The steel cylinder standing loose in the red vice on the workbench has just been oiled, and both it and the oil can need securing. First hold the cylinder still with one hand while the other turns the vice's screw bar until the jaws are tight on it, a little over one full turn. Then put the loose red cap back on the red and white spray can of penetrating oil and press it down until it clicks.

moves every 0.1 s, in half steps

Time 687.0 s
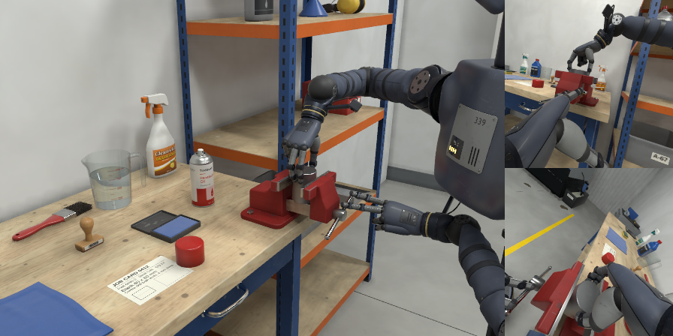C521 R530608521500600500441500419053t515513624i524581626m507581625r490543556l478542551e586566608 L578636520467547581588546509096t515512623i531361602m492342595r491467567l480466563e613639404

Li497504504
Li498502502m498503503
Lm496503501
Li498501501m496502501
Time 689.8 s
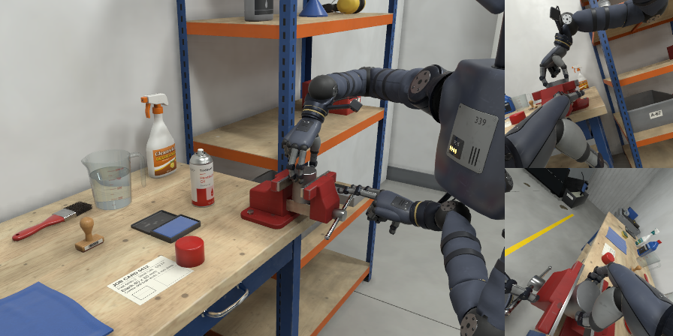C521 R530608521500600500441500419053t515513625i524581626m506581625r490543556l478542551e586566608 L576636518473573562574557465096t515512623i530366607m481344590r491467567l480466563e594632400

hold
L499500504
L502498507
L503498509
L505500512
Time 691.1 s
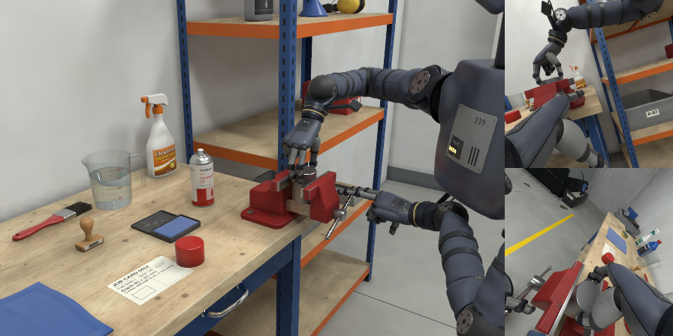C521 R530608521500600500441500419053t516513625i524581626m506581625r490543556l478542551e586567608 L577639521474574562575556465096t515512623i530366607m481343589r491467567l480466563e594633404

L503508503
L503508503m500500499
L503510503m500500499
L503512503
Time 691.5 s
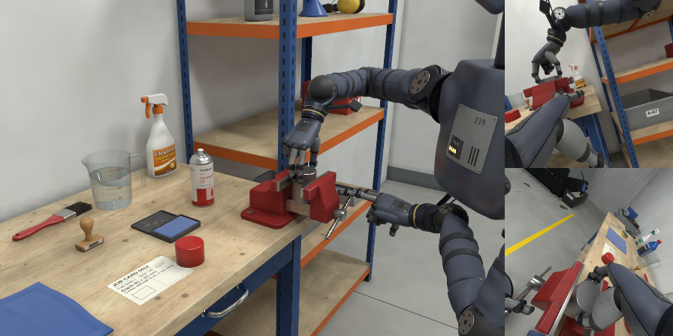C521 R530608521500600500441500419053t516513624i524581626m507581625r490543556l478542551e586566608 L578640522474574562575556465096t515512623i530366607m481341585r491467567l480466563e595633404

L503512503
L505512504499500497500
L505512504
Rt498523496i498490499m501488498 L505514504
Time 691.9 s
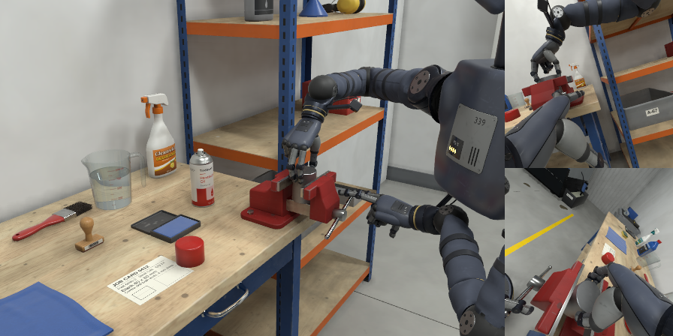C521 R530608521500600500441500419053t516513624i524581626m507581625r490543556l478542551e586566608 L578642522474574562575556465096t515512623i530366607m481338580r491467567l480466563e596634405

L505516506
L505516506
L505514504
hold
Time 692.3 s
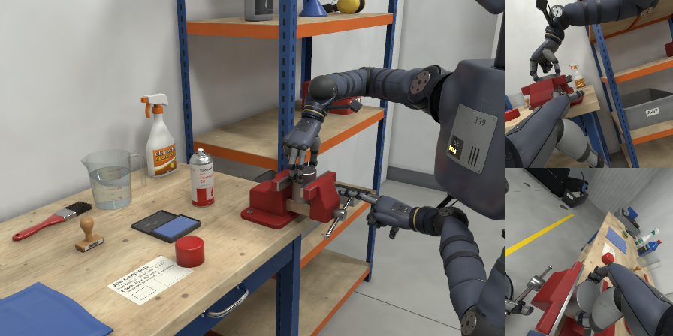C521 R530608521500600500441500419054t516513624i523581626m507581626r490543556l478542551e586566608 L578643523473574562575557465096t515512623i530366607m481337577r491467567l480466563e597634405

L506512502
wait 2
L504504499
L503496497e490496497
L502486494
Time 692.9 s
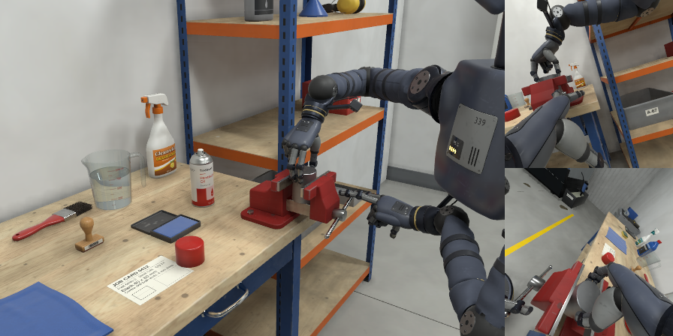C521 R530608521500600500441500419054t516513624i523581626m507581626r490543556l478542551e586566608 L578642522474574562575556465096t515512623i530366607m481338579r491467567l480466563e596634405

L500478494
L499472491m500502503
L497468491m500500499
L499476491
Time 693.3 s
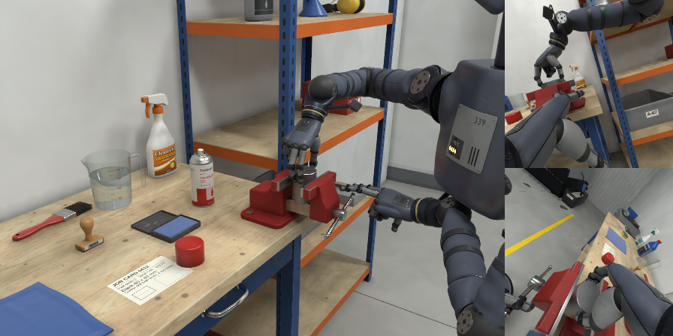C521 R530608521500600500441500419054t516513624i523581626m507581626r490543556l478542551e586567608 L578636521474574562575555464096t515512623i530366607m481342586r491467567l480466563e595633404

L499486496
Rt497524496i499490499m500488497 L501494498e492496500
hold
hold
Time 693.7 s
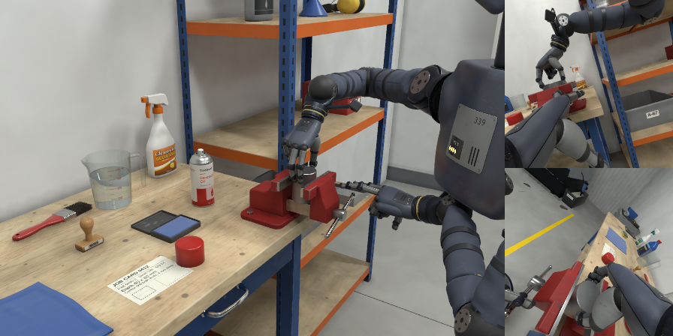C521 R530608521500600500441500419054t515513624i523581626m507581625r490543556l478542551e586567608 L578635520474574562575555464096t515512623i530366607m481341585r491467567l480466563e593633404

L500500500i497504503m513503510
Li495506505m515508516
Li495505504m515508515
Lm512510513
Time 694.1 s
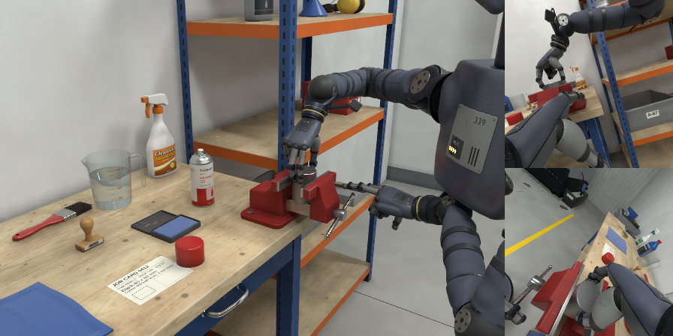C521 R530608521500600500441500419054t515513624i523581626m507581625r490543556l478542551e586567608 L578635520474574562575555464096t515512623i525372612m497349601r491467567l480466563e593633404

Li498501501m508510512
Lm505511511
Lm502512510
Lm501510507
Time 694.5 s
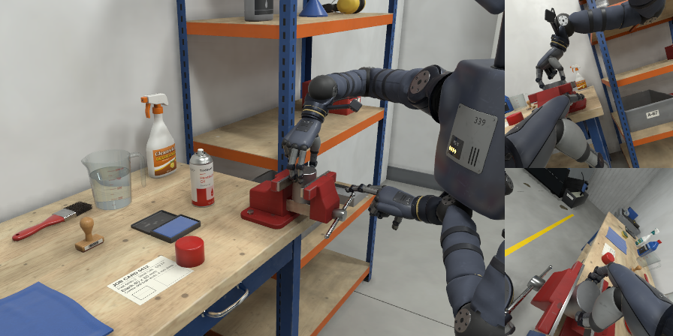C521 R530608521500600500441500419054t515513624i523581626m507581625r490543556l478542551e586567608 L578635520474574562575555464096t515512623i524372612m504363615r491467567l480466563e593633404

hold
Lm500502502
Lm500501502
Lm499502503
L498500499m499503503
L496500501m499505503
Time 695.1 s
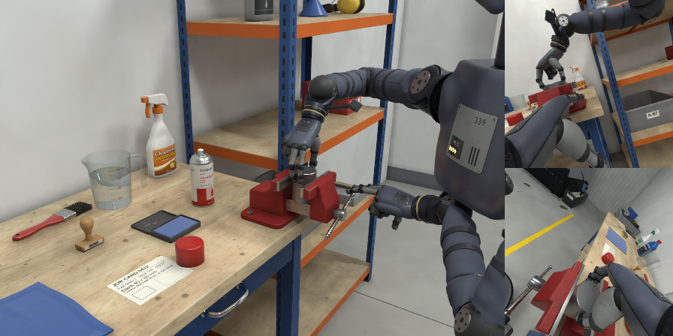C521 R530608521500600500441500419054t515513624i523581626m507581625r490543556l478542551e586567608 L578634520474574562575556464096t515512623i524372612m504366618r491467567l480466563e593632404

L491502503m499506502
L488504505m498503500
L489504503m498501499
L489502503m498498497
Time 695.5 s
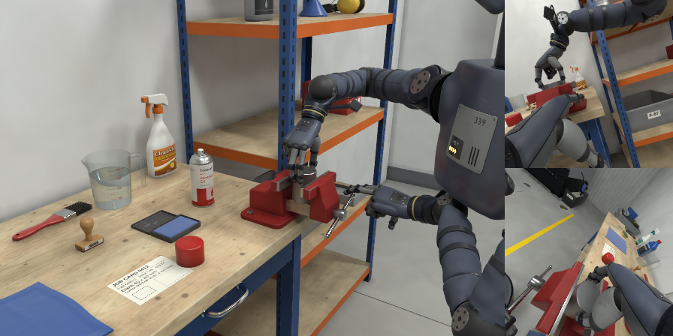C521 R530608521500600500441500419054t515513624i523581626m507581625r490543556l478542551e586567608 L576635521474574562575556464096t515512623i524372612m504369618r491467567l480466563e592632404

L489502503m498496497
L489502503m499494498
L489502503m501498500
Rt497525496i500489499m499487497 L488502505m502501502
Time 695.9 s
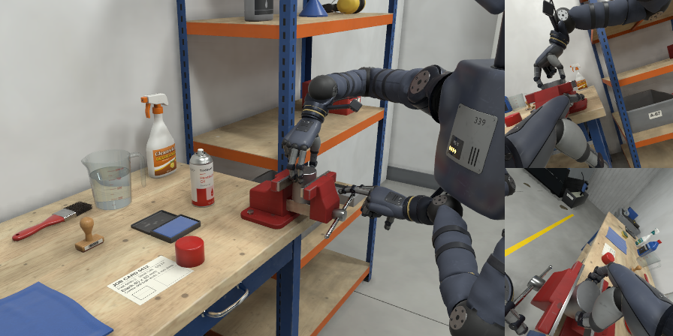C521 R530608521500600500441500419054t515513624i523581626m507581625r490543556l478542551e586567608 L574635522474574562575555464096t515512623i524372612m502364616r491467567l480466563e591632405

L488502505m502503502
L489502503
L489502503
L490504505
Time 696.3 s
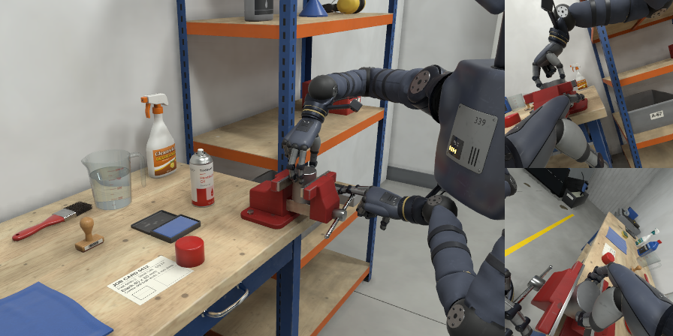C521 R530608521500600500441500419053t515513625i524581626m506581625r490543556l478542551e586567608 L571636522474574562575555464096t515512623i524372612m504366617r491467567l480466563e590631405

L490504505
L490502505
L490502505e491494503
L492504506
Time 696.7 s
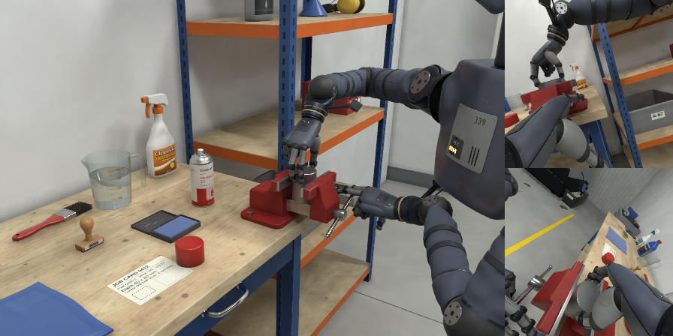C521 R530608521500600500441500419053t515513625i524581626m506581625r490543556l478542551e586567608 L569637524474574562575555464096t515512623i524372612m504366617r491467567l480466563e589631406

L492508506
L492508504
L494510505m499501501
L496512505i500498498m499502501
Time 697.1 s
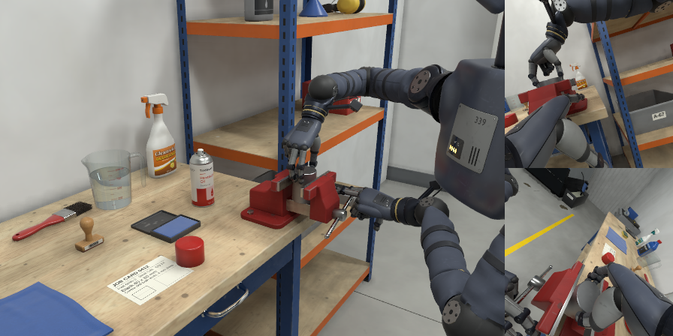C521 R531608521500600500441500419053t515513625i524581626m506581625r490543556l478542551e586566608 L568638525474574562575556465096t515512623i524372612m504366617r491467567l480466563e589630407

L499514504i500495496m499503502
L501516504i500494494m501504502
L501520504m502504503
L502522507i499494494m503505503
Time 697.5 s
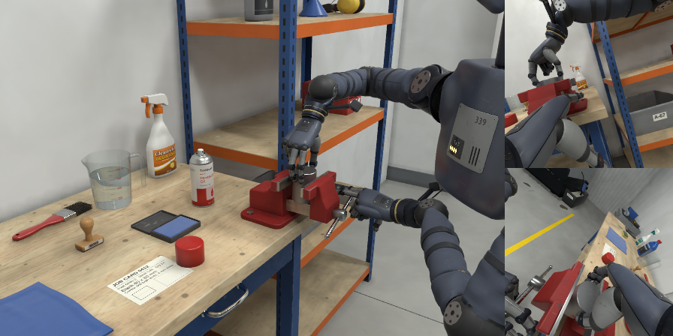C521 R531608520500600500441500419053t515513625i524580626m506581625r490543556l478542551e586566608 L567638525473573563575557465096t515512623i525368609m503366617r491467567l480466563e589631407

Rt499524496i498490499m501487497 L504524508i498494494m504506504
L506528508m504507505
L506530508m504508506
L508534509m504509507
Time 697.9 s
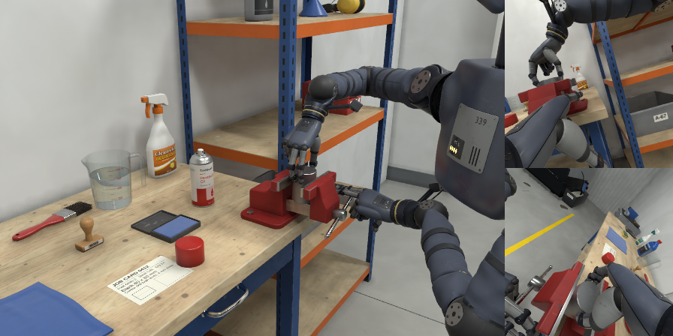C521 R531608520500600500441500419053t515512625i524580626m507581625r490543556l478542551e586566608 L567638525473573563574558466096t515512623i525365607m505364616r491467567l480466563e590631407

L507538511m503510507
L509542511m502511508
R499502504500500500500 L501500503497500497500m501514509
Li498497497m500516509
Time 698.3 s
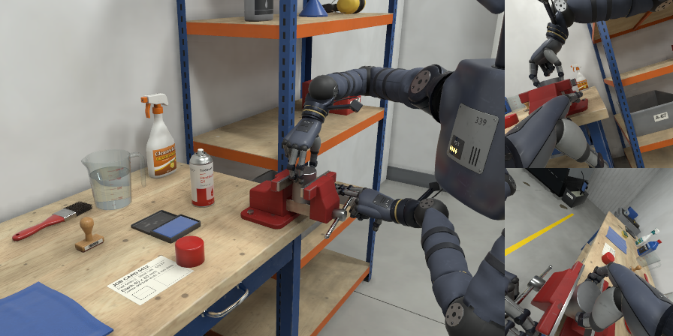C521 R531608520500600500441500419053t514512625i523580626m507581625r490543556l478542551e586566608 L567638525473573562575557466096t515512623i524365606m505366618r491467567l480466563e590631407

L501506504m500515507
Lm499504501
Li500497497m499496496
Lm498488492
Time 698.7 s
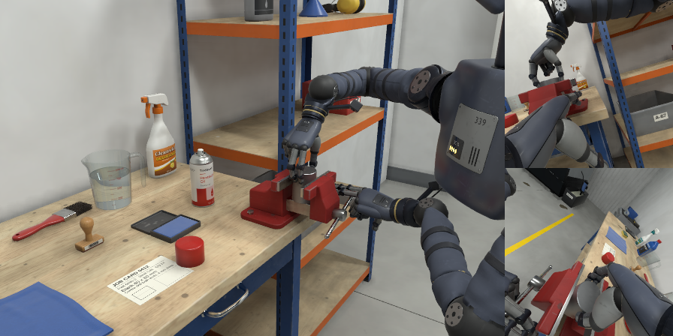C521 R531608520500600500441500419053t515512625i524580626m507581625r490543556l478542551e586566608 L567638525473573562575557466096t515512623i523364605m504374621r491467567l480466563e590631407

Rt500513499i499495500m500494499 L504504501m499485490
Rt500499500i500499500m500499500 L503498499504498501500m500485490
Rt500498500i500501500m500501500 L501494496509496505500i499497497m502492495
Rt499497500i500502500m500502500 L502490494513492510500m502501502
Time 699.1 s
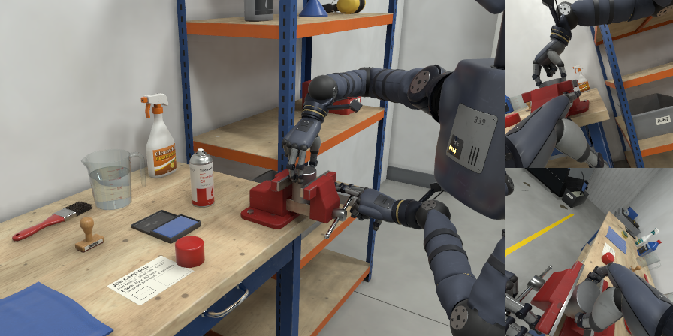C521 R530608521500600500441500419057t515511625i524582626m507583625r490543556l478542551e586567608 L567637525471571564574559468096t515512623i523362604m503357610r491467567l480466563e592632406

Rt499497500i500503500m500503500 L507488492517488512500m501508507e535514494
R501500503t500493500i500508500m500508500r500499502l500499501 L512488489519486512500m500509507
Rt500486500i500515500m500515500r500500504l501497503 L514490483521486515500i499499498
Rr500499504l500499504 L517494478521486515500m500503502
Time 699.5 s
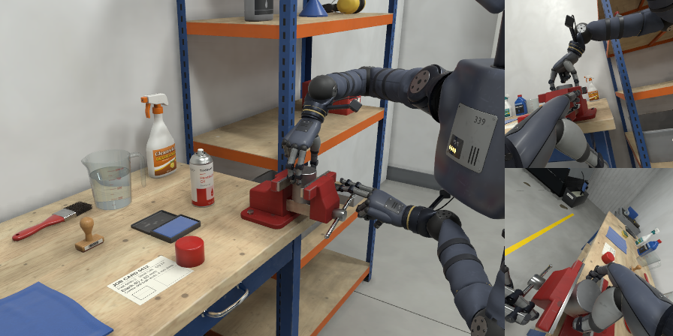C521 R530608521500600500441500419074t514503625i524591626m507591626r490542558l478541552e586566608 L569634522459559570571569484096t515512623i522360601m504365617r491467567l480466563e601636405

Rr500498506l500499503 L520496471519488514500
Rm499502500r500498505l500501504 L520500464517490512500
Rr500499504l501499504 L519502458512492508500
Rl501499504 L517506451507494504500e516492457
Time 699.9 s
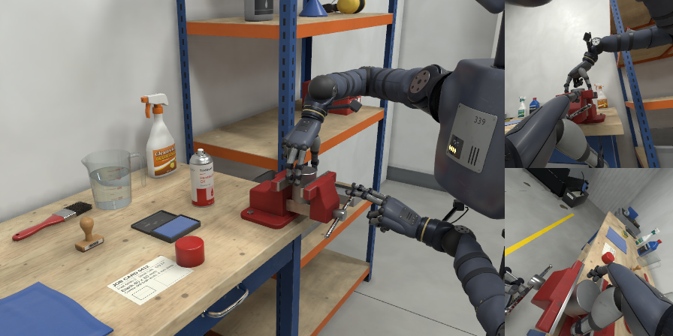C521 R530608521500600500441500419089t514495625i524598626m506599626r490540564l479540558e586566608 L573633514448546572565576499096t515512623i521362603m504366618r491467567l480466563e609637399

Rr500500502 L514510448504498501500
L510512449501502498500
L507510450499504496500
L502512448497502495500
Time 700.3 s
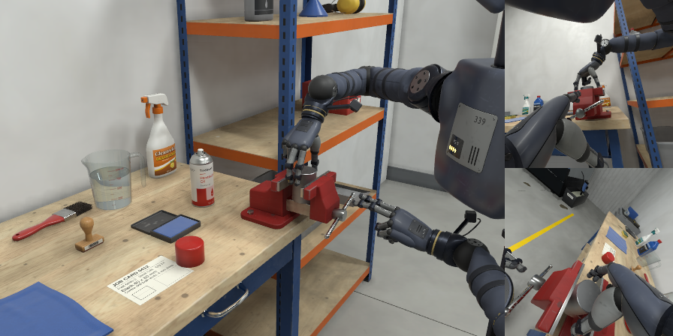C521 R530608521500600500441500419089t514495625i524598626m506599626r490540566l479539559e586566608 L575636502450546573566575498096t515512623i521362603m504366618r491467567l480466563e611633388

L498512445497502495500e497474442
L494512444497504495500
L491514443497504495500
L489516442497504495500
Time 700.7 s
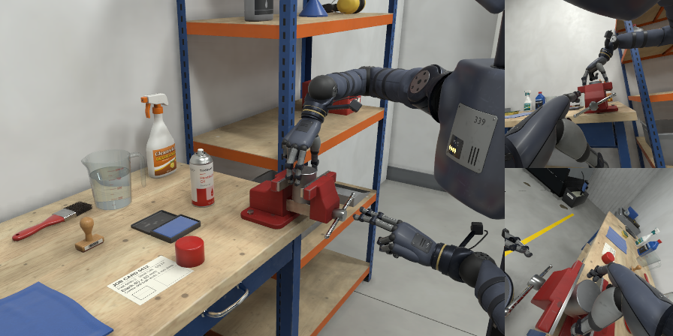C521 R530608521500600500441500419089t514495625i524598626m506599626r490540566l479539559e586566608 L574639490453550573569572495096t515512623i521362603m504366618r491467567l480466563e611627375

L487514441497502495500
L484514443495502494500
L484514445495504494500
L484512445497504495500e496456453
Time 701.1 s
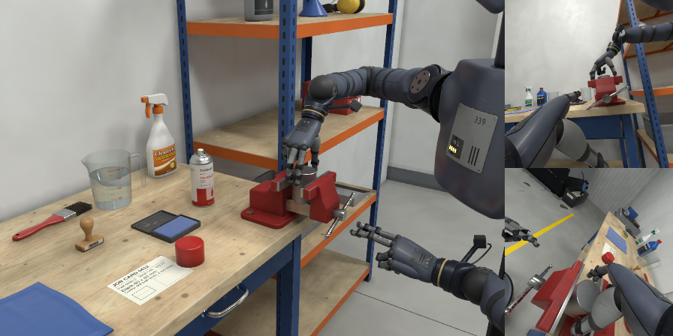C521 R530608521500600500441500419089t514495625i524598626m506599626r490540566l479539559e586566608 L571642479457553573571569492096t515512623i521362603m504366618r491467567l480466563e612618364

L484510449497504495500
L483510453497502495500
L484508457497502495500
L486508464497504495500
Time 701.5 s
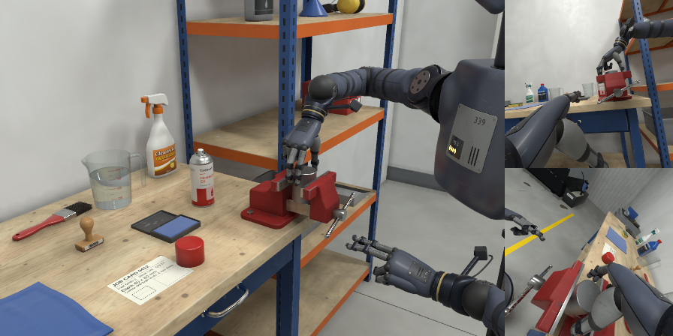C521 R530608521500600500441500419089t514495625i524598626m506599626r490540566l479539559e586566608 L567644468461556573574566489096t515512623i521362603m504366618r491467567l480466563e612610355

L486504471497504495500
L489504476497504495500
L492502485497502495500
L496500492
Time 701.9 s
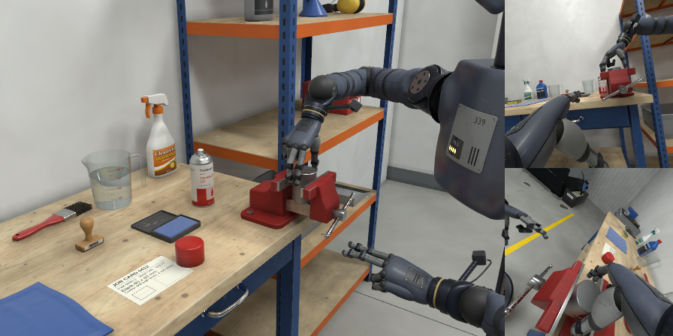C521 R530608521500600500441500419089t514495625i524598626m506599626r490540566l479539559e586566608 L565645464464559573576563486096t515512623i521362603m504366618r491467567l480466563e612605351

hold
hold
hold
R501496498 L500496500
R501486498e500486500 L500486500e496484501
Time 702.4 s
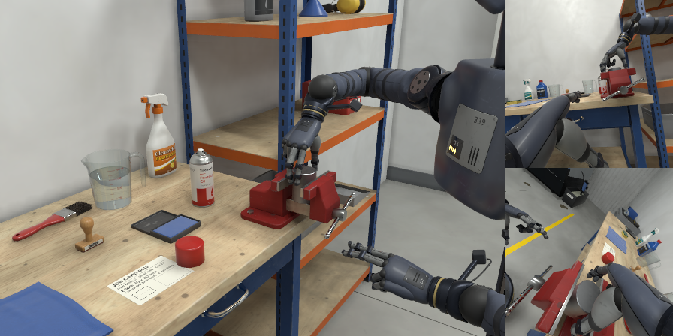C521 R530608521500600500441500419089t514495625i524598626m506599626r490540566l479539559e586566608 L565644464465559572576563486096t515512623i521362603m504366618r491467567l480466563e612605351

R500472500e502468501 L500472500e496468501
R499458502e502456501 L500460500e497458501
R500448500e500456500 L502450501e501456498
R500448500e500458500 L502448501e501456498
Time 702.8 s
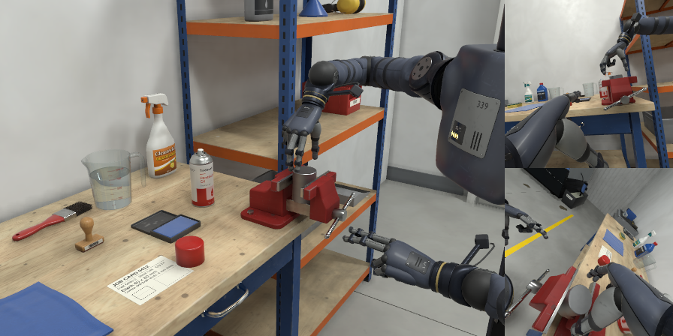C521 R530598521500600500441500419089t514495625i524598626m506599626r490540566l479539559e586558608 L565634464465559572576563486096t515512623i521362603m504366618r491467567l480466563e612596351

R500456500e500460500 L500456500e500458500
R500458500e500458500 L500458500e500458500
R500460500e500458500 L500458500e500458500
R500460500e500458500 L500458500e500460500
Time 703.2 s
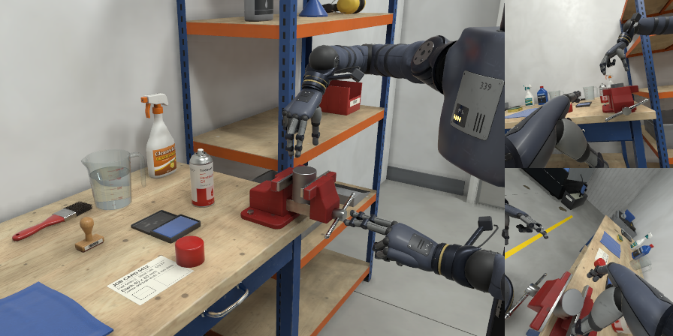C521 R530589521500600500441500419089t514495625i524598626m506599626r490540566l479539559e586549608 L565625464465559572576563486096t515512623i521362603m504366618r491467567l480466563e612587351

R501462498e500460500 L500462500e500462500
R500462500e502462501 L500464500e500462500
R500460500e502462501 L500462500e500460500
R500464500e502460501 L500464500e499460502
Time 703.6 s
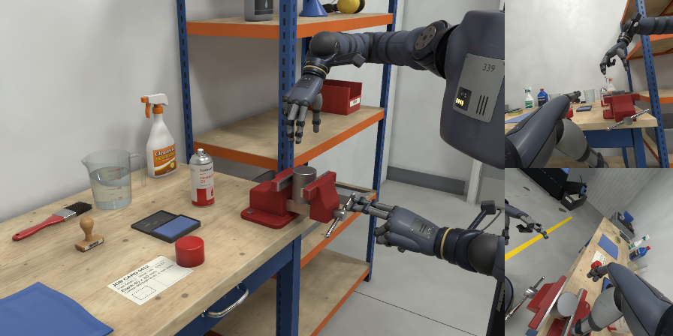C521 R530580521500600500441500419089t514495625i524598626m506599626r490540566l479539559e586541608 L565617464465559572576563486096t515512623i521362603m504366618r491467567l480466563e612579351

R500476500e502462501 L500474500e499466504
hold
R500498500
hold
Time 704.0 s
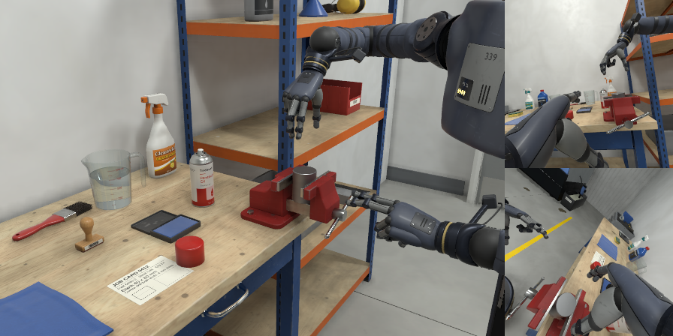C521 R530579521500600500441500419089t514495625i524598626m506599626r490540566l479539559e586536608 L565615464465559572576563486096t515512623i521362603m504366618r491467567l480466563e611574351

L500498500
hold
R497498497
R483500486500502500500
R467504477
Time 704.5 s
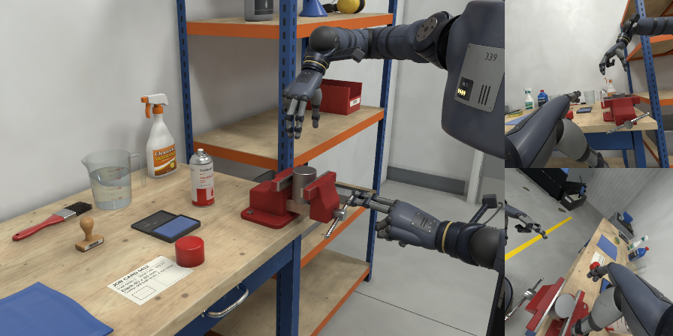C521 R529578520500600500441500419089t514495625i524598626m506599626r490540566l479539559e584540607 L565615464464559572576563486096t515512623i521362603m504366618r491467567l480466563e611574351

R453508469500504500500
R447508462500504500500
R442508457500506500500
R437510453500506500500
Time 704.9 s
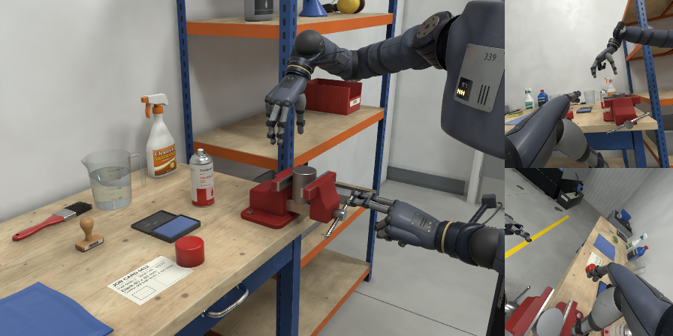C521 R518580512501600500438500421089t514495625i524598626m506599626r490540566l479539559e571555597 L565615464465559572576563486096t515512623i521362603m504366618r491467567l480466563e611574351

R433512454500506500500
R431514453499508502500
R429518451501508503500
R430522449499508502500
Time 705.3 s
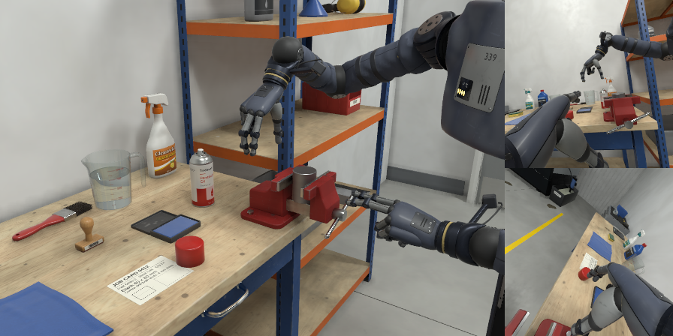C521 R505583504501600500435500424089t514495625i524598626m506599626r490540566l479539559e558563584 L565615464464559572576563486096t515512623i521362603m504366618r491467567l480466563e611574351

R432524449499508502500
R433528452499510502500
R435530454499510502500
R438534458499510502500
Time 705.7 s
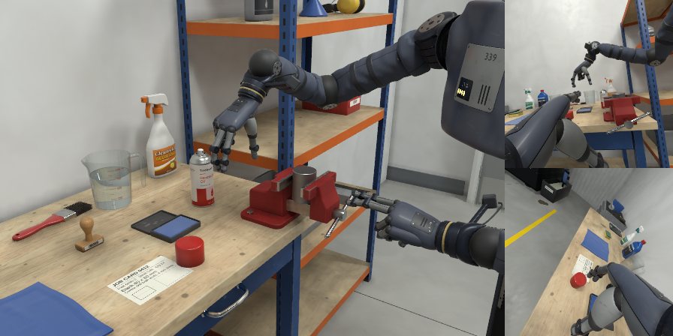C521 R488589492501600500429501429089t514495625i524598626m506599626r490540566l479539559e549567570 L565615464464559572576563486096t515512623i521362603m504366618r491467567l480466563e611574351

R441538461499510502500
R446540464499510502500
R452542466499510502500
R455544469499512502500
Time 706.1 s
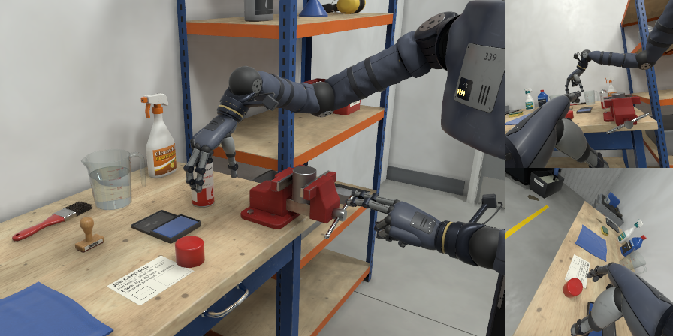C521 R476598484501600500425501434088t514495625i524598626m506599626r490540566l479539559e544570558 L565615464465559572576563486096t515512623i521362603m504366618r491467567l480466563e611574351

R460546473499512502500
R465546477499510502500
R470548482499510502500
R476548484499510502500
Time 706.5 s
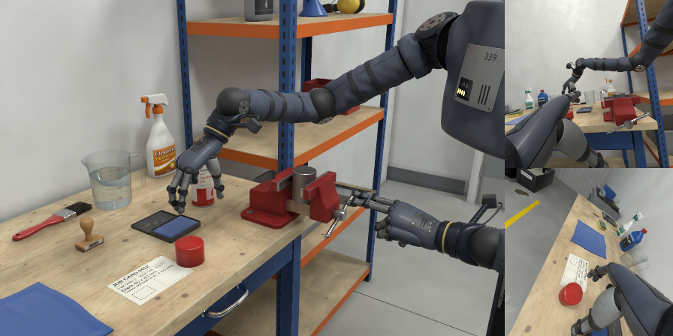C521 R468608478501600500420500441088t514495625i524598626m506599626r490540566l479539559e542572550 L565615464465559572576563486096t515512623i521362603m504366618r491467567l480466563e611574351

R479546487499510502500
R483544488500510500500
R485542489500510500500
R488540492499510502500
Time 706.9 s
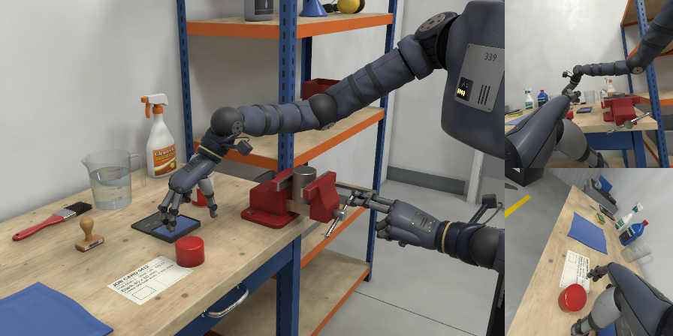C521 R464618476501600500415501447088t514495625i524598626m506599626r490540566l479539559e542575544 L565615464465559572576563486096t515512623i521362603m504366618r491467567l480466563e611574351

R492538493499508502500
R494538494500508500500
R495534496502508501500
R496530499499508502500
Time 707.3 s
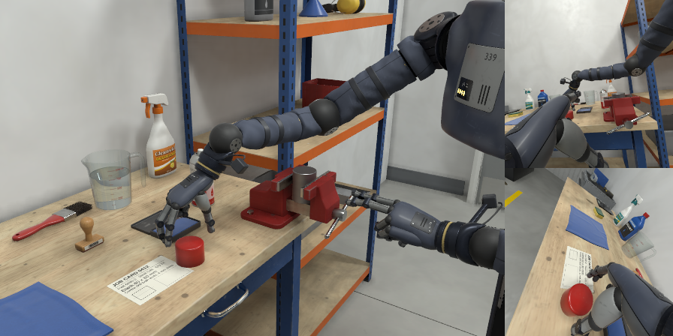C521 R462626474501600500412501452088t514495625i524598626m506599626r490540566l479539559e543577540 L565615464465559572576563486096t515512623i521362603m504366618r491467567l480466563e611574351

R499526497499506502500
R501524498500506500500
R500520500500506500500
R500518500500504500500
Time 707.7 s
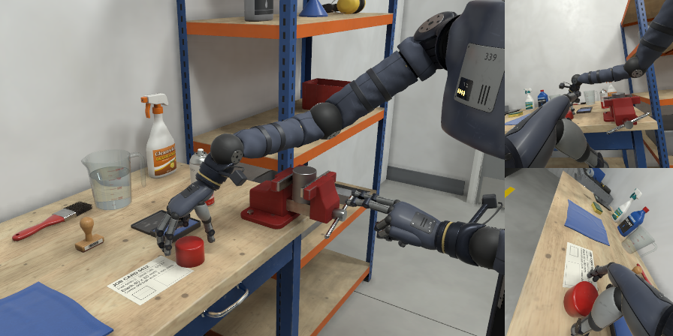C521 R462631474500600500410500456088t514495625i524598626m506599626r490540566l479539559e544579538 L565615464465559572576563486096t515512623i521362603m504366618r491467567l480466563e611574351

R498514499500504500500
R498512499500504500500
R500506500
hold
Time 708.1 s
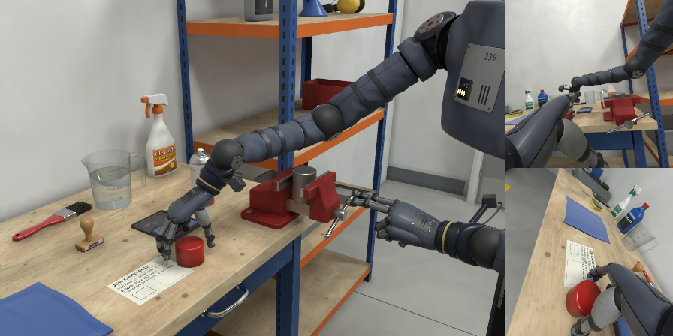C521 R462633474500600500409500458088t514495625i524598626m506599626r490540566l479539559e545580537 L565615464465559572576563486096t515512623i521362603m504366618r491467567l480466563e611574351

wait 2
Ri500501500
Rt501508500i500492500m500491500
Rt501511500i500490500m500489500
Rt500510500i500490500m500489500
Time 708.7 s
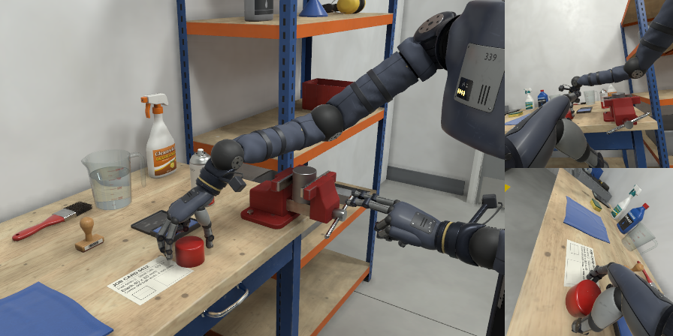C521 R462633474500600500409500458079t515500625i524594626m506594626r490540566l479539559e545580537 L565615464465559572576563486096t515512623i521362603m504366618r491467567l480466563e611574351

Rt500509499i500491499m500488499
Rt500510500i500490500m500488500
Rt500505500i500489500m500492500
Rt500507500i499498500m500497499
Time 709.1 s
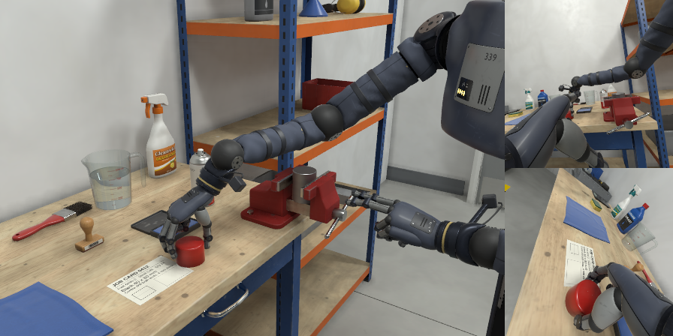C521 R462633474500600500409500458061t515507625i524582626m506582626r490540566l479539559e545580537 L565615464465559572576563486096t515512623i521362603m504366618r491467567l480466563e611574351

Rt501522498i499493499m500492498r500500497l500500498
Rt502537493i498488498m500486496
Rt502538492i498484498m500483496r500500497l501500497
Rt503538491i498481497m500480495r500500497
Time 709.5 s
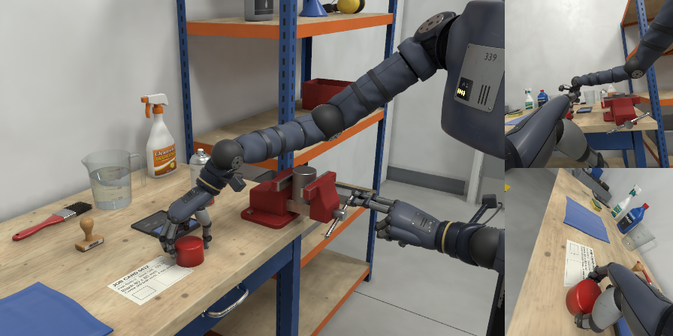C521 R462633474500600500409500458058t515510624i524583625m506583625r490540563l479539557e545580537 L565615464465559572576563486096t515512623i521362603m504366618r491467567l480466563e611574351

Rt503537492i498480497l501501497
Rr500500497
Rr500500497l500500498
Ri498481497l500500498
Rr500501497l500500498
hold
